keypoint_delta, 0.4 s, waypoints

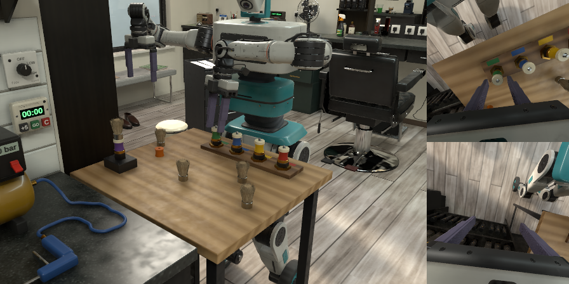R -295 362 1635, 0 100 0, 80 0 -61, 128. L 8 456 1286, -13 99 -9, 57 0 -82, 54. Base. Camera 542, 0 37 93, 100 0 0

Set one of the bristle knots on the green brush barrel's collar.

L490472500505501502499500497
